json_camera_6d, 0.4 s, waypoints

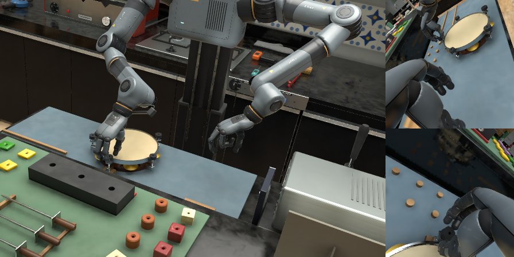R -265 86 1302, -14 86 49, -57 33 -75, 29, tips 15 23 123, 25 68 124, 6 68 124, -13 42 57. L 107 64 1323, -13 87 48, 98 4 20, 55, tips 16 -11 123, 27 -83 125, 6 -83 125, -13 -40 66. Base. Camera 815, 14 -87 -48
{"right": {"position": [-0.265, 0.086, 1.302], "rotation": [0.812, 0.384, -0.440, -0.566, 0.335, -0.753], "gripper": 0.029, "thumb": [0.015, 0.023, 0.123], "index": [0.025, 0.068, 0.124], "middle": [0.006, 0.068, 0.124], "ring": [-0.013, 0.042, 0.057]}, "left": {"position": [0.107, 0.064, 1.323], "rotation": [-0.154, -0.498, 0.853, 0.979, 0.040, 0.200], "gripper": 0.055, "thumb": [0.016, -0.011, 0.123], "index": [0.027, -0.083, 0.125], "middle": [0.006, -0.083, 0.125], "ring": [-0.013, -0.040, 0.066]}, "base": [0.000, 0.000, 0.000]}

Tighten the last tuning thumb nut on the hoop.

{"right": {"position": [-0.265, 0.085, 1.304], "rotation": [0.952, -0.027, 0.304, 0.275, 0.510, -0.815], "gripper": 0.030, "thumb": [0.016, 0.023, 0.123], "index": [0.025, 0.070, 0.124], "middle": [0.006, 0.070, 0.124], "ring": [-0.013, 0.040, 0.066]}, "left": {"position": [0.107, 0.064, 1.322], "rotation": [-0.154, -0.498, 0.853, 0.979, 0.040, 0.199], "gripper": 0.056, "thumb": [0.017, -0.011, 0.123], "index": [0.027, -0.083, 0.125], "middle": [0.006, -0.083, 0.125], "ring": [-0.013, -0.041, 0.066]}, "base": [0.000, 0.000, 0.000]}
